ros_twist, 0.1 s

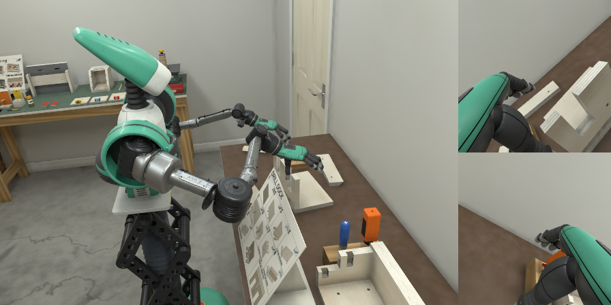R 537 -60 265, 29 -7 -95, 94 -17 30, 96, tips 15 -12 123, 21 106 124, 4 106 125, -13 107 122, -28 104 102. L 508 293 200, 29 -12 -95, -92 24 -31, 96, tips 15 12 123, 21 -101 126, 4 -106 125, -12 -107 122, -28 -105 102. Base. Camera 224 -1152 971, 5 88 -48, 99 -10 -8

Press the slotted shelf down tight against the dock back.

right_twist: {linear: {x: 0.023, y: 0.213, z: -0.094}, angular: {x: 0.00, y: 0.00, z: 0.00}}
right_gripper: {position: 0.096}
right_thumb: {thumb_x: 0.000, thumb_y: 0.000, thumb_z: 0.000}
right_index: {index_x: 0.000, index_y: 0.000, index_z: 0.000}
right_middle: {middle_x: 0.000, middle_y: 0.000, middle_z: 0.000}
right_ring: {ring_x: 0.000, ring_y: 0.000, ring_z: 0.000}
right_little: {little_x: 0.000, little_y: 0.000, little_z: 0.000}
left_twist: {linear: {x: 0.034, y: -0.027, z: -0.154}, angular: {x: 0.00, y: -0.11, z: 0.06}}
left_gripper: {position: 0.096}
left_thumb: {thumb_x: 0.000, thumb_y: 0.000, thumb_z: 0.000}
left_index: {index_x: 0.000, index_y: 0.000, index_z: 0.000}
left_middle: {middle_x: 0.000, middle_y: 0.000, middle_z: 0.000}
left_ring: {ring_x: 0.000, ring_y: 0.000, ring_z: 0.000}
left_little: {little_x: 0.000, little_y: 0.000, little_z: 0.000}
cmd_vel: {linear: {x: 0.000, y: 0.000}, angular: {z: 0.00}}
